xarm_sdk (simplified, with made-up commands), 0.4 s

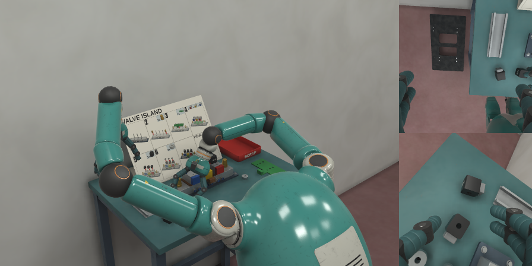R 408 125 77, -2 57 -82, 81 49 32, 63, tips 0 -40 146, 12 39 146, -12 40 147. L 470 346 261, 0 0 -100, 0 -100 0, 126, tips 0 75 145, 12 -74 147, -12 -74 147. Base. Camera -750 920 1007, 72 -54 -44, -61 -79 -3
right.set_servo_cartesian([408.3, 124.7, 77.2, 158.6, -28.2, 131.8])
right.set_gripper_position(422)
right.move_thumb(0.0, -40.2, 145.7)
right.move_index(11.5, 39.3, 146.2)
right.move_middle(-11.5, 39.6, 146.6)
left.set_servo_cartesian([470.0, 346.1, 261.3, -180.0, 0.1, 0.0])
left.set_gripper_position(850)
left.move_thumb(0.0, 75.1, 145.5)
left.move_index(11.5, -74.1, 146.5)
left.move_middle(-11.5, -74.1, 146.5)
base.move(0.0, 0.0, 0.0)

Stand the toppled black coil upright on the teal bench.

right.set_servo_cartesian([407.5, 144.5, 76.2, 155.6, -4.4, 172.7])
right.set_gripper_position(428)
right.move_thumb(0.0, -40.5, 145.8)
right.move_index(11.5, 39.7, 146.2)
right.move_middle(-11.5, 39.7, 147.1)
base.move(0.1, 0.0, 0.0)
